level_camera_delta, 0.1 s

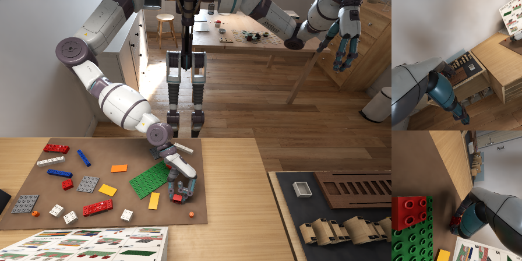R -22 716 298, -18 71 -68, 98 4 -21, 11, tips 21 33 154, 24 76 155, 8 55 92. L 552 337 721, 0 100 0, -6 0 100, 119, tips 21 13 152, 30 -130 154, 6 -130 154. Base. Camera 748, 4 74 67, 100 -6 0

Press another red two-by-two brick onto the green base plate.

R500500500500500500489t500508498i500495498m500499496 L500500500 B500500500
